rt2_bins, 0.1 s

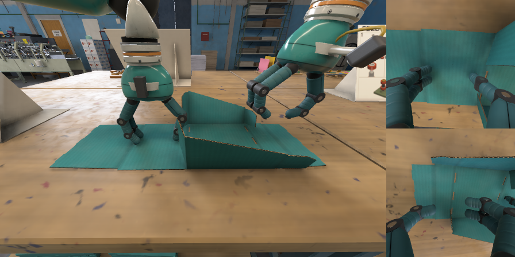R 428 -163 950, 2 15 -99, -14 98 15, 48, tips 0 -33 130, 12 32 131, -12 32 131. L 437 82 897, 0 1 -100, 1 -100 -1, 70, tips 0 44 144, 12 -43 145, -12 -43 145. Base. Head 0 32. Camera 196 0 1066, 85 0 -53, 0 -100 0

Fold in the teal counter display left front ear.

0 122 126 128 130 127 102 158 128 128 128 128 128 128 128 128 128 128 128 128 128 128 128 119 128 128 128 128 128 128 128 128 128 128 128 128 128 128
